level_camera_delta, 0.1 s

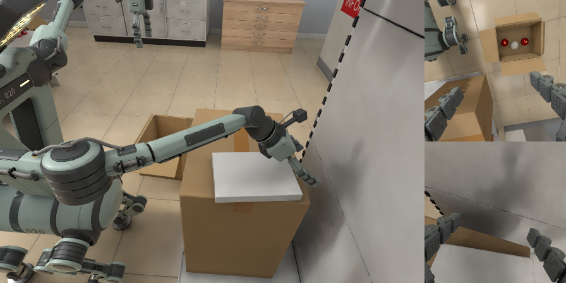R 276 451 442, 76 65 4, 5 0 -100, 116. L -254 306 950, 0 100 0, 6 0 100, 116. Camera 1139, 2 65 76, 100 -3 0

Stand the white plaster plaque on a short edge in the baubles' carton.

R492524499 L500500500
